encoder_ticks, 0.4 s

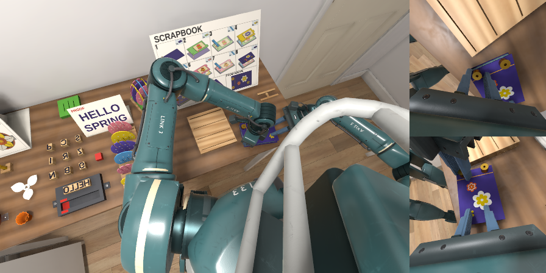R joints 61 50 -76 98 -73 67 109, 418 -127 895, -19 60 -78, 95 31 1, 28. L joints 95 8 -112 102 -90 68 -19, 362 -27 891, 0 0 -100, 93 -38 0, 28. Torso joints 417. Base. Camera 74 141 1596, 37 1 -93, 12 -99 4
2747,2621,1179,3164,1222,2814,3290,28,3127,2137,772,3212,1027,2820,1834,28,417,0,0,2048

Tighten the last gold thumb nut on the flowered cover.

2747,2618,1175,3164,1216,2813,3294,28,3137,2134,768,3211,1039,2814,2413,28,414,0,0,2048
